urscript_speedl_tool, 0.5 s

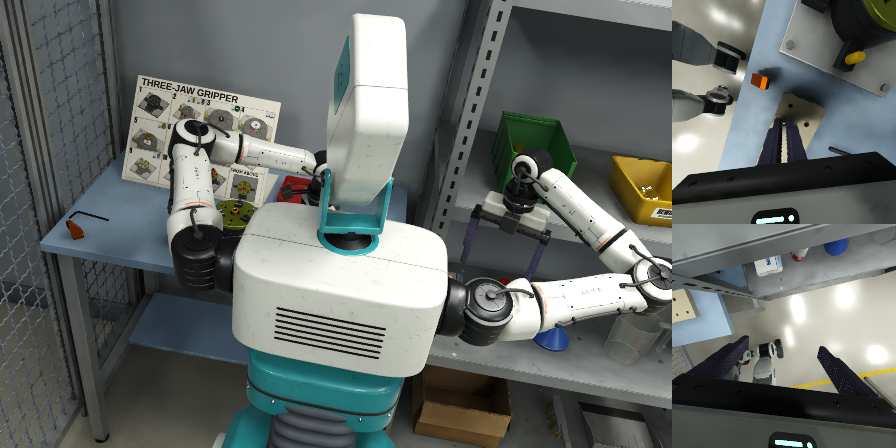R 448 787 997, 0 100 0, 88 0 -47, 128. L 59 935 1163, 0 100 0, -38 0 92, 8. Base. Camera 969, 7 58 81, 99 -12 0

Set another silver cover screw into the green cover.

speedl(in_tool([0.000, 0.000, 0.000, 0.00, 0.00, 0.00]), a=5) # right
rq_move(0) # right
speedl(in_tool([0.004, 0.004, -0.053, 0.00, 0.00, -0.16]), a=5) # left
rq_move(254) # left
set_base([0.000, 0.000, 0.000])
